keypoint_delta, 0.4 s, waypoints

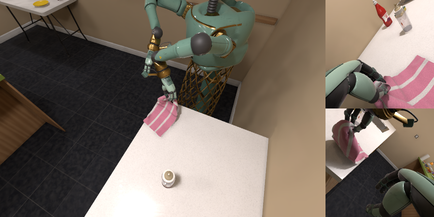R -66 581 661, 0 100 0, -51 0 -86, 36, tips 13 15 104, 18 64 105, 3 64 105. L 26 586 474, -3 100 -3, -68 0 73, 2, tips 14 -36 102, 18 -51 105, 4 -50 104. Camera 714, 0 82 57, 100 0 0

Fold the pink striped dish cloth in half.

R500500501502500504497499496t499499500i500500500m500500500 L533521541525499516519499523t501489495i499511496m500505498
